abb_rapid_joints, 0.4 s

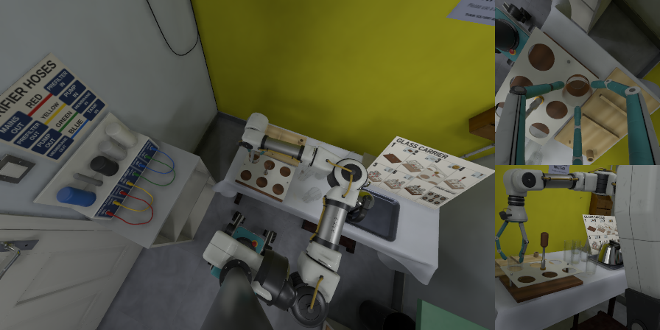R joints 107 1 -97 98 99 -82 83, 505 184 108, 0 0 -100, 97 23 0, 62, tips 0 -37 199, 33 19 199, -32 19 199. Torso joints 255. Base. Camera 137 25 993, 31 17 -93, 48 -88 0
MoveAbsJ [106.8,0.8,-96.8,97.7,98.6,-82.4,82.6], vmax, fine, tool0;
g_MoveTo 62.3;
Set_thumb [0.0,-37.4,199.0];
Set_index [32.8,19.1,199.2];
Set_middle [-32.2,18.9,198.9];
Set_torso [254.5];
Set_base [0.0,0.0,0.0];

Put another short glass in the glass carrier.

MoveAbsJ [113.6,2.6,-90.7,96.4,106.2,-88.4,80.8], vmax, fine, tool0;
g_MoveTo 87.7;
Set_thumb [0.0,-50.5,199.0];
Set_index [43.8,25.1,199.2];
Set_middle [-43.2,24.9,198.9];
Set_torso [255.5];
Set_base [0.1,0.2,0.0];
